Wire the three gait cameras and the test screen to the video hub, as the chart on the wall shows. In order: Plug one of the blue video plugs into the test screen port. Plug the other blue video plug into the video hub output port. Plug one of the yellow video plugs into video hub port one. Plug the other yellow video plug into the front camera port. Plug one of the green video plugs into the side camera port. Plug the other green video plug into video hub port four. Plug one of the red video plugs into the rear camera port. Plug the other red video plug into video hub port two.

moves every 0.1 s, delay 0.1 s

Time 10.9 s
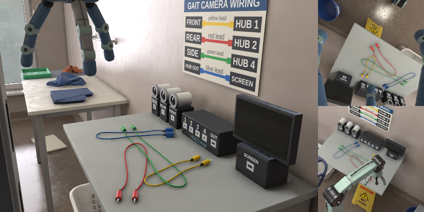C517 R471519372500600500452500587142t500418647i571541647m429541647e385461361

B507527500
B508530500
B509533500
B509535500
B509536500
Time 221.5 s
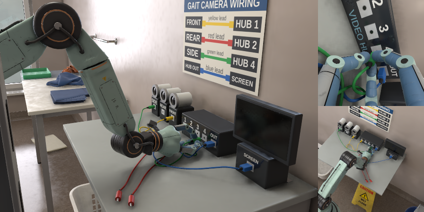C517 R533599473579522557556436447007t500490645i510504645m489508645e446507426

R501499501499505501500
R501499502499506501500
R501499502500506501500
R501499501500504501500
R500499501499502501500
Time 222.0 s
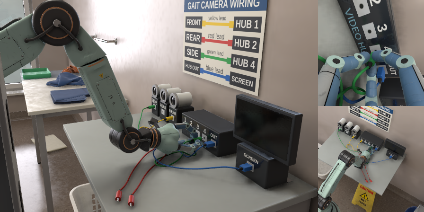C517 R533599473583524550552437443007t500490645i510504645m489508645e444506429

hold
hold
hold
R502500500
hold
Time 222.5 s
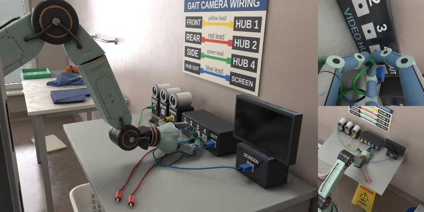C517 R534598473584525548552437443007t500490645i510504645m489508645e444505429

R502500501
R503499502
hold
hold
R501500500
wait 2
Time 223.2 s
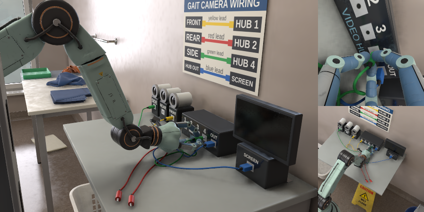C517 R535598474584525548552437443007t500490645i510504645m489507645e444506429

R501500500
hold
R502501500
R503501500
R504501500
R504501501
R505501502
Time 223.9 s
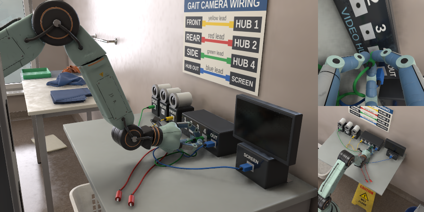C517 R535598474584525549552437443007t500490645i510504645m489507645e444506429

R505502502
R506502502
R507502503
R507502503
R507502503
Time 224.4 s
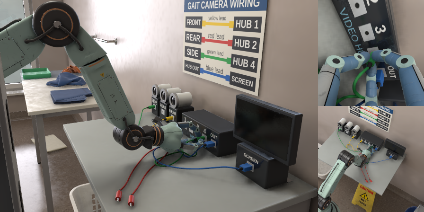C517 R536598475584525549552437443007t500490645i510504645m489507645e445507430

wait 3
R504501502
hold
R503500501
R502500500
R501500500
R500500499
